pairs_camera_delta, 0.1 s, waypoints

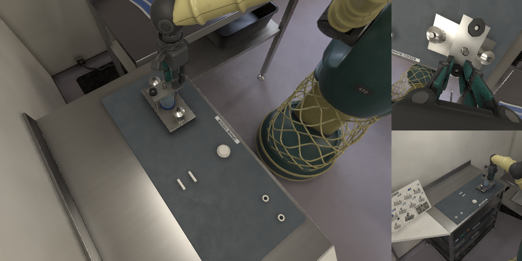R -67 -171 742, -2 43 90, -65 -69 31, 23. Camera 755, 2 -43 -90

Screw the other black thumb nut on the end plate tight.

position x=+0 y=+0 z=-1 rotation rx=+0.3 ry=+2.3 rz=+4.6 grip=-22
